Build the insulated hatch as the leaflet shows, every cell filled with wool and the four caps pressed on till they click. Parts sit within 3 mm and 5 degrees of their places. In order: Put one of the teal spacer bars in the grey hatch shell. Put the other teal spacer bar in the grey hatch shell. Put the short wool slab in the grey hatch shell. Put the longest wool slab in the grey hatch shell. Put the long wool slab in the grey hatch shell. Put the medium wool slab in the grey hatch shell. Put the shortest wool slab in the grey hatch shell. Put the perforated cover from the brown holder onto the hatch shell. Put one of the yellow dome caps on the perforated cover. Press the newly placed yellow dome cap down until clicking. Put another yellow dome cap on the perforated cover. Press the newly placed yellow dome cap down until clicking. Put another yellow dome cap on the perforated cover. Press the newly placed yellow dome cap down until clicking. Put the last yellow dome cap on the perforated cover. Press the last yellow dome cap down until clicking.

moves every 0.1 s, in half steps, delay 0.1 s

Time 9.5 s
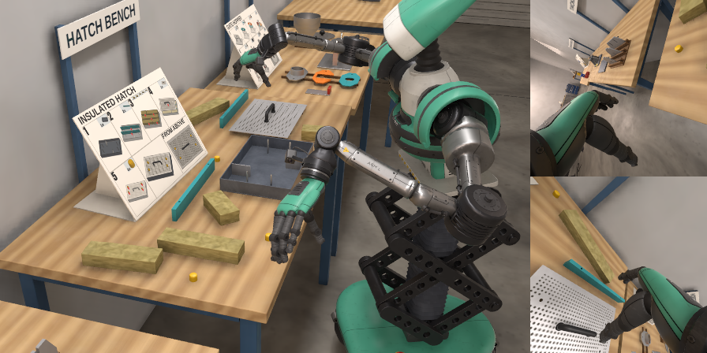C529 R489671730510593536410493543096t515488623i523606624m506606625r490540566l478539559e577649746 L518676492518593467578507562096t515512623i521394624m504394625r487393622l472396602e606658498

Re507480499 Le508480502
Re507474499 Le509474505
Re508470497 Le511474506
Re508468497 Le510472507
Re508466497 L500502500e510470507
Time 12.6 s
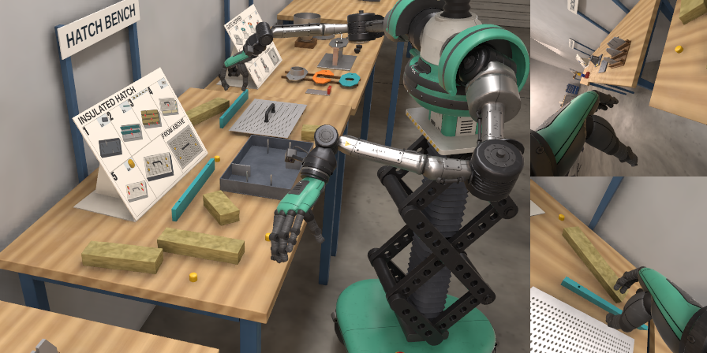C529 R472684742501600502404500529040t515518624i524572626m506574625r490540566l478539559e579631741 L518676492519592467578507562096t515512623i521394624m504394625r487393622l472396602e611637503

R495532504t500503500m500495500
Rt500503500i500498500
Rt500502499i500497499m500498499r500500499
Rt501509498i499495499m500496499r500501498l501500498
Rt500501500i500499500m500499500r500501500l501500500
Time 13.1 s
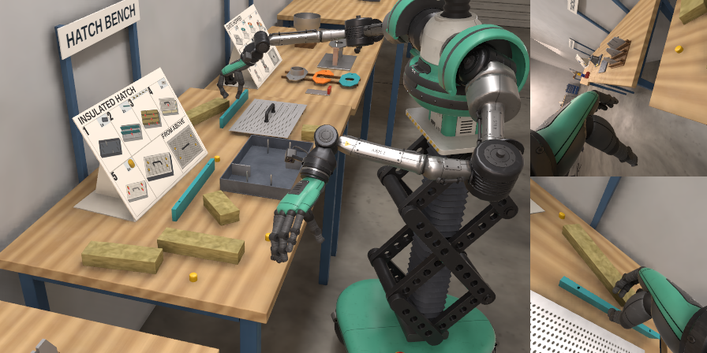C529 R471690743500600499404500527026t515526624i524566625m506567625r490540566l478539559e579632740 L518676492519592467578507562096t515512623i521394624m504394625r487393622l472396602e611637503

Rt500504500i500498500m500497500r500500499l500500499
Rt499497501i500503500m500502500r500500501l500500501
Rm500502500
R502502501
R502516501t500499500
R502532501500502500500
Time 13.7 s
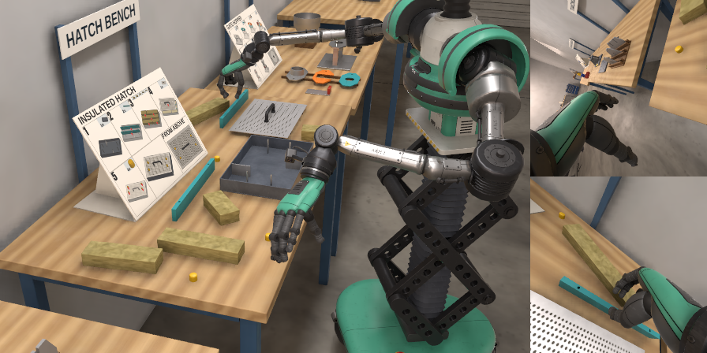C529 R471690743499600500404500527026t515526624i523567625m506567625r490540566l479539559e579633740 L518676492519592467578507562096t515512623i521394624m504394625r487393622l472396602e611637503

R502542501
R502542501
R502538501
R500532500
R500518500
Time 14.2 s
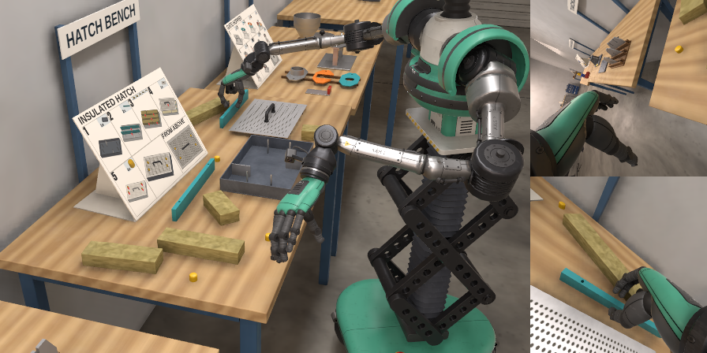C529 R471700743500600499404500528026t515526624i523567625m506567625r490540566l479539559e578637738 L518676492519592467578507562096t515512623i521394624m504394625r487393622l472396602e611637503

R500506500
hold
hold
Rt500505500i500496500m500496500
hold
Ri500496500m500496500
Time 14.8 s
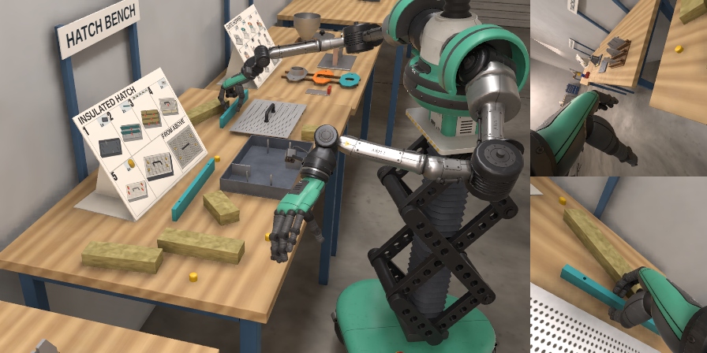C529 R471702743500600500404500528022t515529624i523565625m506565625r490540566l479539559e578637738 L518676492519592467578507562096t515512623i521394624m504394625r487393622l472396602e611637503

Rt500504500i500496500m500496500
Ri500496500m500496500
Rt500504500i500496500m500496500
Rt500504500i500496500m500496500
Rt500504500i500496500m500495500
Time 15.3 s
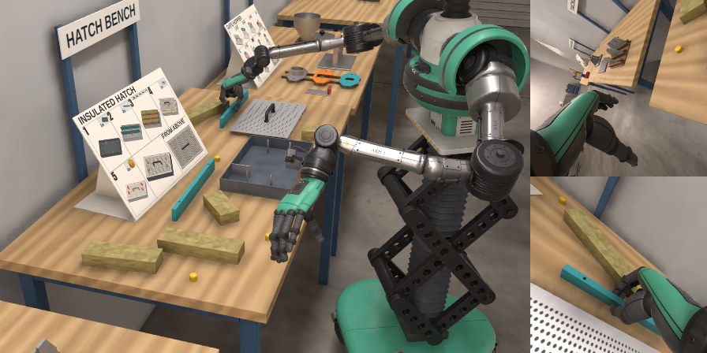C529 R471702743499600500404500528010t515534624i523559625m506559625r490540566l479539559e578637738 L518676492519592467578507562096t515512623i521394624m504394625r487393622l472396602e611637503

Rt500501500i501500500m500499500
Rt501508497i499497499m500497498r500500499l500500499
Rt502516494i499494497m500494496r500500497l500500497
Rt502520492i498491496m499491495
R500490500t502518493r500500497l501501497
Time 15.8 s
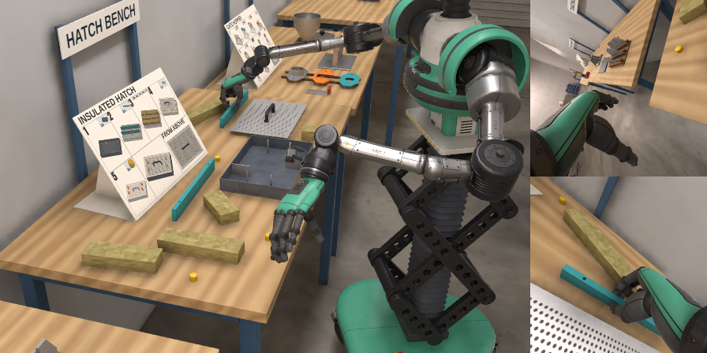C529 R471702743500600500404500528007t515536624i524558625m507558625r490540564l478540557e578637738 L518676492519592467578507562096t515512623i521394624m504394625r487393622l472396602e611637503

R500474500i498491497m499490496r500500497
R500452500r500500497l501501498
R500432500r500500497l500500498
R501422498
R502426501r500501497l500500498
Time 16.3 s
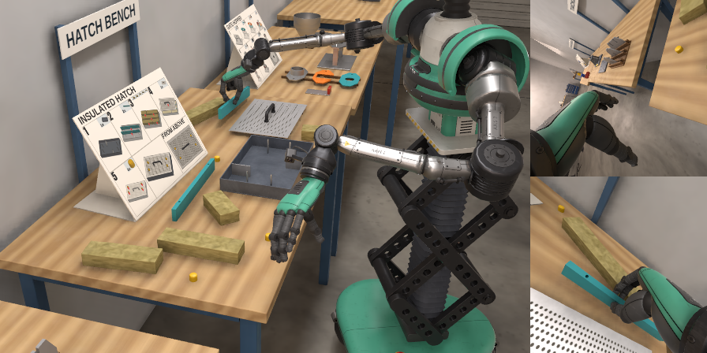C529 R471692743499600500404499528006t515537624i523558625m506558625r490540560l479541554e579633740 L518676492519592467578507562096t515512623i521394624m504394625r487393622l472396602e611637503

R500446500e502476510
R500474500
Rt501518493r500501499l500501499
hold
hold
